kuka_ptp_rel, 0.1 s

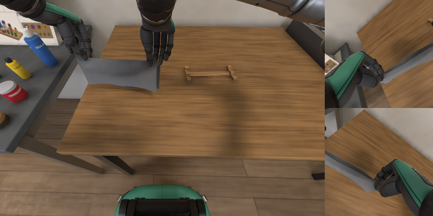R joints 108 23 -81 104 69 -94 86, 503 33 151, -15 9 -99, 98 -9 -15, 0, tips 16 39 123, 20 55 125, 4 54 124, -13 50 122, -28 52 109. L joints 128 67 -103 113 88 -72 43, 524 229 155, -16 -6 -98, -98 11 15, 0, tips 16 -41 123, 22 -55 125, 4 -56 125, -12 -50 122, -28 -52 110. Torso joints 162. Base. Head 0 43. Camera 180 0 389, 55 0 -83, 0 -100 0

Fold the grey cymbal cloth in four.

R: PTP_REL {A1 -0.44, A2 0.64, A3 0.53, A4 2.12, A5 0.64, A6 -0.51, A7 1.45}
R: GRIP(0.0)
L: PTP_REL {A1 0.97, A2 1.20, A3 -0.70, A4 1.61, A5 0.97, A6 -0.83, A7 0.18}
